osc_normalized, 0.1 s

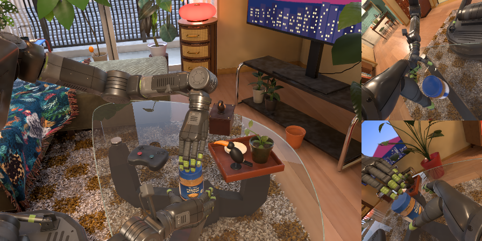R 599 5 90, 17 93 -34, 98 -18 0, 96, tips 15 -12 123, 21 106 124, 4 106 125, -13 107 122, -28 104 102. L 614 86 160, 0 0 -100, 44 90 0, 96, tips 15 12 123, 21 -105 124, 4 -106 125, -12 -106 122, -28 -104 102. Camera 541 -584 680, 7 86 -51, 99 -12 -6

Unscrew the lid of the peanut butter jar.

[0.010, 0.068, -0.031, 0.000, 0.000, 0.000, -1.00, 0.000, 0.000, 0.000, 0.000, 0.000, 0.000, 0.000, 0.000, 0.000, 0.000, 0.000, 0.000, 0.000, 0.000, 0.000, -0.001, -0.001, -0.046, 0.000, 0.000, 0.000, -0.95, 0.000, 0.035, -0.012, 0.000, -0.016, -0.005, 0.000, -0.003, -0.006, 0.000, 0.000, 0.000, 0.000, 0.000, 0.000]
